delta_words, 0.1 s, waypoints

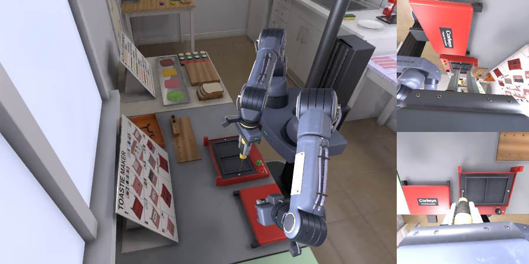R 162 671 620, -2 100 0, -29 0 96, 29. L 197 684 403, -14 71 69, -98 0 -20, 18. Base. Camera 1691, -1 69 73, 100 1 0

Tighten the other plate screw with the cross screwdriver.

R right 0 ccw 34 close 29 L right 0 B500500500
